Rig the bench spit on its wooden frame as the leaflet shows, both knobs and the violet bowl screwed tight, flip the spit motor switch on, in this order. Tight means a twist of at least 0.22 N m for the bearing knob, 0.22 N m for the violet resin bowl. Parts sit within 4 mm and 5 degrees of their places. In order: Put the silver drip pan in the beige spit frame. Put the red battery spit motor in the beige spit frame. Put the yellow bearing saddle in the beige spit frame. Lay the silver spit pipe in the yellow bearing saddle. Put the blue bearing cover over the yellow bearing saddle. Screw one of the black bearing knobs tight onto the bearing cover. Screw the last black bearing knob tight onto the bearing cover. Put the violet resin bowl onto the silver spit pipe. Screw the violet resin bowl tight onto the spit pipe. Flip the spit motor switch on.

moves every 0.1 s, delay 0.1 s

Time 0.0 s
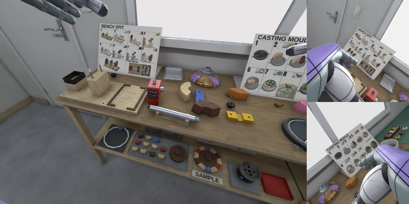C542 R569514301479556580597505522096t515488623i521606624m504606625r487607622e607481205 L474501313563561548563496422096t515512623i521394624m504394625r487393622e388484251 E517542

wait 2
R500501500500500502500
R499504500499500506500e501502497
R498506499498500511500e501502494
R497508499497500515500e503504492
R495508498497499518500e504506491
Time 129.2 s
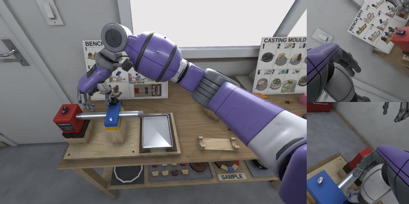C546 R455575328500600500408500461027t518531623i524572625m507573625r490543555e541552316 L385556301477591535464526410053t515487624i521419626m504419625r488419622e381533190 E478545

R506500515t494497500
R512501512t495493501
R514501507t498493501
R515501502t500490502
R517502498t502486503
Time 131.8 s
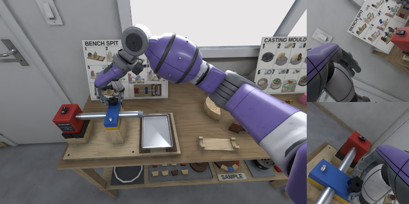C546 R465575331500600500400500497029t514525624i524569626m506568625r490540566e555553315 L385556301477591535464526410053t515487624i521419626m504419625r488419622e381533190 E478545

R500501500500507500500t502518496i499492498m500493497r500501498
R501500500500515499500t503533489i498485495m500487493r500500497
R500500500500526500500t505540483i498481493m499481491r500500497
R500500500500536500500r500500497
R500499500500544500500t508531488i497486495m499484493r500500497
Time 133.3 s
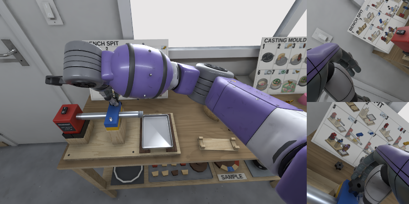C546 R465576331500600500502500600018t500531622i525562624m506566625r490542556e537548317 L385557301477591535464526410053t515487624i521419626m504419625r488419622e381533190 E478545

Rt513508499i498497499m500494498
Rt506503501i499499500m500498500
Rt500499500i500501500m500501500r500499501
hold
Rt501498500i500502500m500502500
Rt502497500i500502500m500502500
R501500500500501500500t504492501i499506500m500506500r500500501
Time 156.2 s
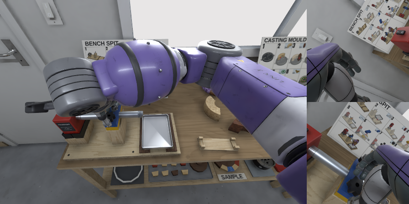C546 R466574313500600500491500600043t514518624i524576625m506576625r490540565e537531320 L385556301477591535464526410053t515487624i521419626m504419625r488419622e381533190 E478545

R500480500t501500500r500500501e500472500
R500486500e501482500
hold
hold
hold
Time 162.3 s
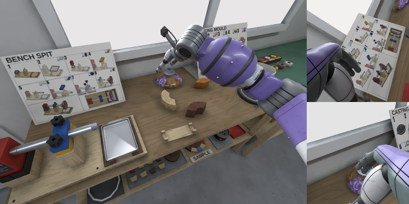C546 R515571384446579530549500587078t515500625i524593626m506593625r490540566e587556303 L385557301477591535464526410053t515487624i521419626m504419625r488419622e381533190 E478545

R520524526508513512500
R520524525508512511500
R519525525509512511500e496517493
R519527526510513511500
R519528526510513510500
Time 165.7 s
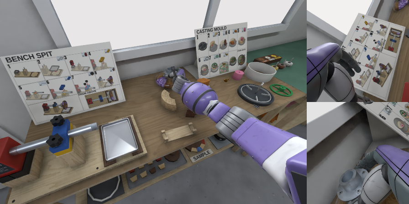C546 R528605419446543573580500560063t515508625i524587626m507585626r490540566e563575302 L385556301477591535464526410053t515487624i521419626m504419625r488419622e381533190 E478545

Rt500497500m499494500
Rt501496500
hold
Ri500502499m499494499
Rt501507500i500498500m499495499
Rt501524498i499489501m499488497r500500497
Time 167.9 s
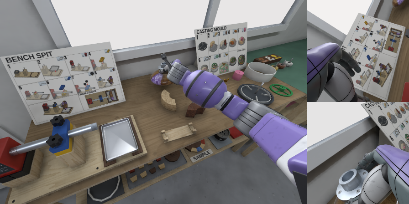C546 R517587402451562561572489568055t516512624i523586625m506579626r490543555e574570302 L385556301477591535464526410053t515487624i521419626m504419625r488419622e381533190 E478545

R477499464496493484500e500498502
R478501466497493484500
R481502471498494486500
R485502477498495489500t500527495m500484496
R491501487499497494500
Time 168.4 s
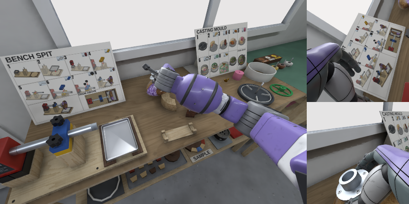C546 R506589383465578552557474578055t516512624i523586625m506579626r490543555e574570302 L385556301477591535464526410053t515487624i521419626m504419625r488419622e381533190 E478545

hold
hold
hold
R500495500e497502497 L500497500
R500487501t499526495e490508490 L500489499e501496500
R499478500501500500500e483508483 L500480499501500500500e501492501
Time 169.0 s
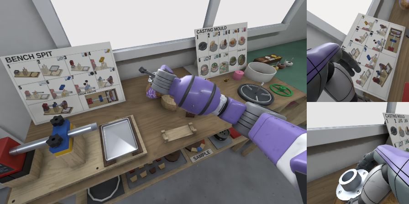C546 R505588383466579551556473579055t516512624i523586625m506579626r490543555e571572300 L385556301477591535464526410053t515487624i521419626m504419625r488419622e381533191 E478545

R500472500e479503481 L500474499501500501500e502490502
R500468500501500500500e478497481 L500470499501500501500e502489504
R501472500e480493482 L500473500e503489504
R500476500501501500500e481489483 L500477500e503488503
R500480499e482488483 L501480499500500500500e504489503
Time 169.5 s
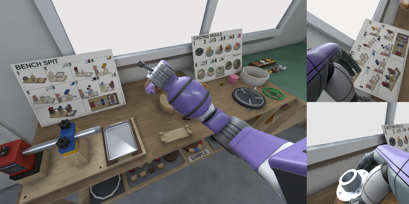C546 R503585388465578552556473578055t514512624i523586625m507579626r490543555e558582296 L383554306476590537463527411053t515487624i521419626m504419625r488419622e380539197 E478545

R500480499500500500500e481486482 L500481499e505489503
R500484499e478486480 L500485500e506490503
R500495498499500499500e478487478 L500494501499500499500e507492503
R500505498498500499500e479496481 L500502501498500499500e505499504
R500506499e487502490 L499505501
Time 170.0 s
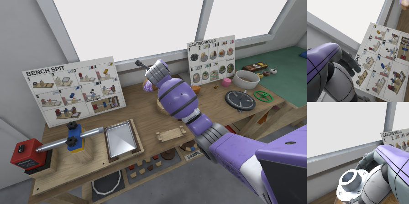C546 R500591396466579551556473579055t514512624i523586625m507579626r490543555e544588294 L380558314477590537463527411053t515487624i521419626m504419625r488419622e380547207 E478545

L500505500
hold
hold
R495499491500499496500
R489500482500497491500
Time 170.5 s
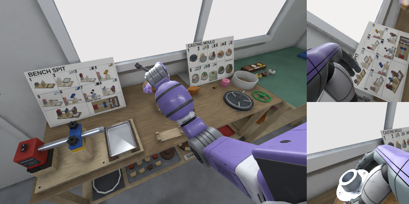C546 R500593396466579551556474579055t514512624i523586625m507579626r490543555e543589294 L380560314477591535464526411053t515487624i521419626m504419625r488419622e380548207 E478545

R482502473500495488500t502526496i500488500e504504495
R479502468500493485500e508502498
R478504465501493484500e505503496
R478504465502493484500t501528495i500488499e499504493
R477505464502493484500t501531494i499487499m499484496e497506491
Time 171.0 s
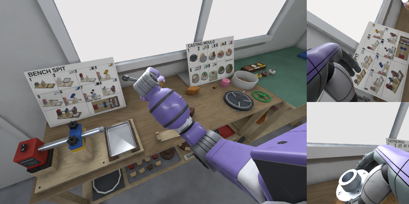C546 R490595380482585549539460583056t515512624i523585626m507578626r490543555e544592290 L380560314477591535464526411053t515487624i521419626m504419625r488419622e380548207 E478545

R478504465503493484500t501532493m499483495
R478506465503493484500
R477505464504493484500e497502497
R478506465505493485500i500486499e500499502
R479507466506493485500e498500499
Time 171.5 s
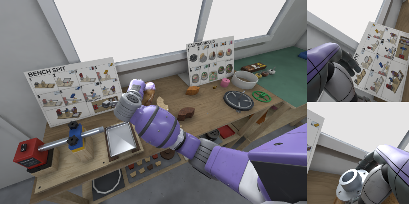C546 R479598361501584554514447584055t515512624i523585626m506578626r490543555e542594287 L380560314477591535464526411053t515487624i521419626m504419625r488419622e380548207 E478545

R478508464507493485500t501530494i500487499m500484495e493503493
R477508463507493486500e491505491
R479509465508493486500t500529495m499484496
R479510464509493486500
R479511465509493487500
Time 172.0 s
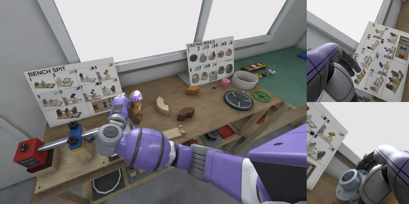C546 R468603342515574566487435575055t516512624i523585626m507578626r490543555e538596282 L380560314477591535464526411053t515487624i521419626m504419625r488419622e380548207 E478545

R479513465509493488500t499528495i500488499m500486496
R484514472508494491500
R487514478506495493500t498529495
R494508489503498496500m499486496
R498503496
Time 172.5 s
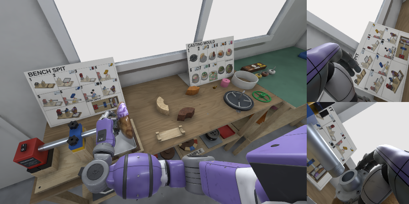C546 R459610328519560577468429563055t516511624i523585626m507578626r490543555e533598277 L380560314477591535464526411053t515487624i521419626m504419625r488419622e380548207 E478545

hold
R500499500500499500500
hold
hold
R498499500501501499500
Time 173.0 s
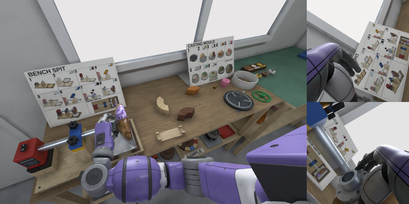C546 R459610328519560578467429563055t515511624i523585626m507578626r490543555e534598277 L380560314477591536464526411053t515487624i521419626m504419625r488419622e380548207 E478545

R495500499501502498500
R494500498
R495499498501501499500e493497502
R496499498
R495499498
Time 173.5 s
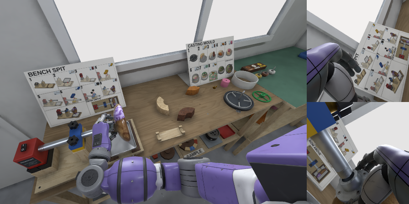C546 R456610327522559578467429562055t515511624i523585626m507578626r490543555e530598277 L380560314477591536464526411053t515487624i521419626m504419625r488419622e380548207 E478545

R494499497
R493499497
R493499497
R493499497
hold
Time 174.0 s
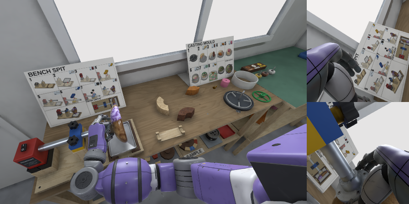C546 R453610326522559578467429562055t515511624i523585626m507578626r490543555e526597276 L380560314477591535464526411053t515487624i521419626m504419625r488419622e380548207 E478545

hold
hold
R498498500492500496500
R498497502484500493500
R498497503479500491500e492495507
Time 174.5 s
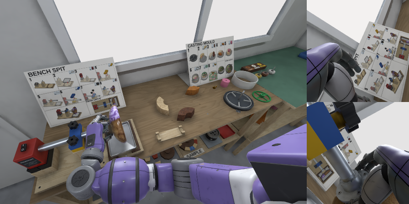C546 R452610326525566571464438570055t514511624i523585626m507578625r490543555e525597276 L380560314477591536464526411053t515487624i521419626m504419625r488419622e380548207 E478545

R498498504477500490500e488489516
R498498504475500490500t499530494i500488499e486483523
R498498504475500490500e484479525
R498498503477500490500e485479524
R498499503481500492500e487480522
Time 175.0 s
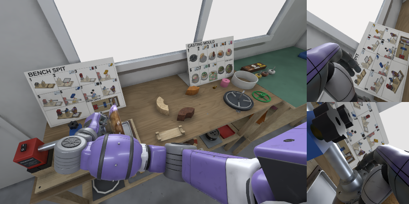C546 R452611326537583541457476587055t514511624i524585626m507578625r490543555e520591284 L380560314477591536464526411053t515487624i521419626m504419625r488419622e380548207 E478545

R498499502489500495500
R499498500496500498500
hold
R499499500
R499500500t500522497i500491500m499489497
Rt500508499i500497500m500496499e500497504
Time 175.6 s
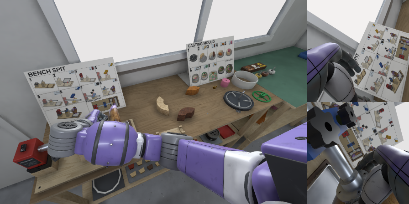C546 R452610326542586529456491589055t514512624i524585625m507578625r490543555e517586290 L380560314477591536464526411053t515487624i521419626m504419625r488419622e380548207 E478545

Rt500499500i500501500m500501500
Rt500499500i500501500m500501500
Rt500499500i500502500m500502500
Rt500499500i500503500m500503500
Rt501495500i500506500m500507500r500499502
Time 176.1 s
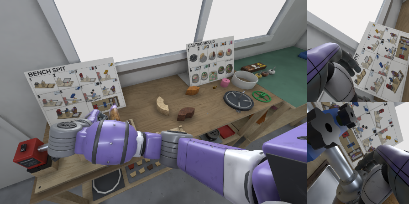C546 R452610326542586529456491589061t513508624i524588626m507581626r490543555e517585291 L380560314477591536464526411053t515487624i521419626m504419625r488419622e380548207 E478545

Rt501492500i500507500m500510500r500499505
Rt502493500i500504500r500497506
Rt501497500i500499500r500498506
Rt500501500i500497500r500499505e501498503
Ri500497500r500500504
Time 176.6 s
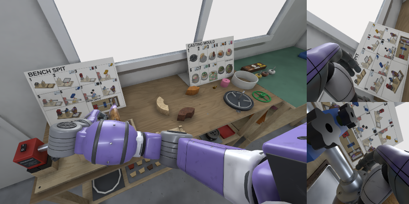C546 R452610326542586529456491589075t515502624i524592626m507591626r490540563e517585291 L380560314477591536464526411053t515487624i521419626m504419625r488419622e380548207 E478545

Rt500501500e501495506
R500499500
R499497500e500494507
R496492497e496490509
R492483495e491485511
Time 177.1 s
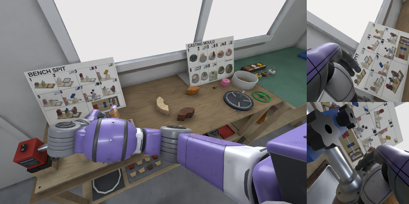C546 R451609326542586529456491589074t515502624i524591626m507591626r490540566e516581295 L380560314477591535464526411053t515487624i521419626m504419625r488419622e380548207 E478545

R487474491e485479512
R486472490e482485503
R491480493e487494496
hold
R500499500
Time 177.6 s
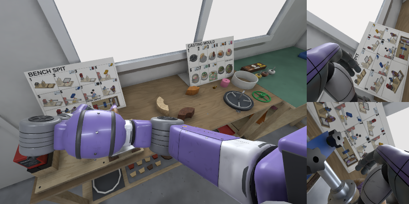C546 R446599323542586529456491589074t515502624i524591626m507591626r490540566e510576296 L380560314477591536464526411053t515487624i521419626m504419625r488419622e380548208 E478545

hold
R499499500500499500500t500504501i500498500m499497500
R497494497500492497500t500510501i500493500m499492500e502492509
R496488493501485494500t500513500i500489500m500488500e503481519
R495483491502478492500i500489500m500488500e505472526
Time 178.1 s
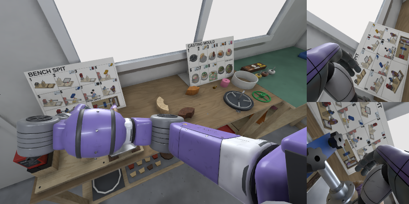C546 R445596321542584535446492584058t515511625i524584626m506583626r490540566e510572300 L380560314477591536464526411053t515487624i521419626m504419625r488419622e380548207 E478545

R494481489502473490500t500508500i500489500m500488500e507470526
R496481488503471490500t500509500i500488500m500488500e509476520
R498482489505471491500t500509500i500494500m500494500
R500482490506470491500t500505500i500494500m500495500
R502483491507471491500t500504500
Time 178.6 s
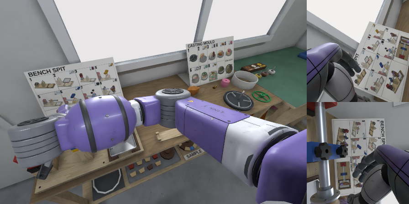C546 R443586317530573561410500544031t515523625i524570626m506569626r490540566e516560311 L380560314477591536464526411053t515487624i521419626m504419625r488419622e380548208 E478545

R504484491508470493500t500501499i500497499m500498499
R506485492509471494500t501508499i500495499m500496499r500500499
R508486493510471495500t500501500i500499500m500501500r500500501e531481517
R510488495510470496500i500501500m500501500e536480517
R512489496510470498500e543482514
